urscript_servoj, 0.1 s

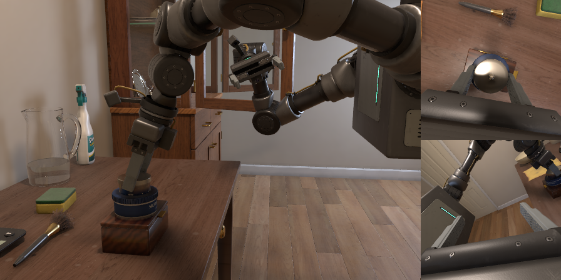R joints 53 24 -9 124 -82 28 -74, 393 -64 1066, -24 95 -19, 91 15 -39, 110. L joints 111 38 -113 102 -69 -4 -24, 609 291 884, 35 2 -94, 6 -100 0, 62. Torso joints 606. Camera 357 969 1097, 15 -97 -19, -99 -16 -1
servoj([0.9298, 0.4139, -0.1586, 2.1683, -1.4266, 0.4863, -1.2997]) # right
rq_move(0) # right
servoj([1.9456, 0.6567, -1.9770, 1.7740, -1.1963, -0.0743, -0.4142]) # left
rq_move(111) # left
set_torso([0.606])

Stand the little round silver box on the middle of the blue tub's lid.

rq_move(35) # left
